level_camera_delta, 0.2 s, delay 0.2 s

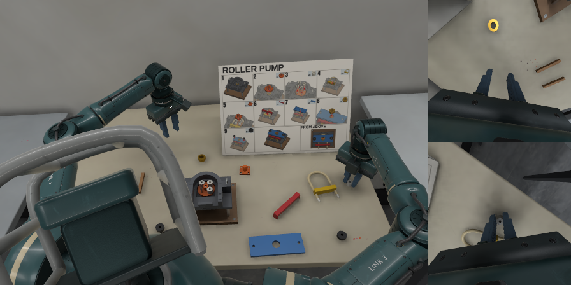R 355 797 614, -1 100 1, 71 1 -71, 15. L -195 703 782, 0 100 0, -71 0 -71, 32. Base. Camera 814, -5 70 71, 100 7 0

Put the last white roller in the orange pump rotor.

R499481500500500500485 B500500500
